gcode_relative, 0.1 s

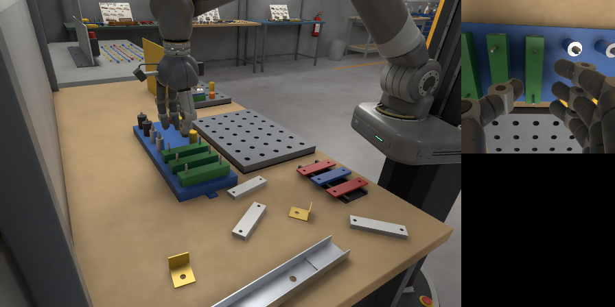R 714 58 985, 2 -4 -100, 39 -92 4, 34, tips 0 -30 175, 30 28 178, 0 28 178, -30 28 178. Base. Camera 677 758 1282, -12 -87 -48, -99 12 3

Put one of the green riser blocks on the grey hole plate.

G91 G1 X-0.1 Y0.7 Z-1.7 A0.0 B0.0 C0.0 S36.5
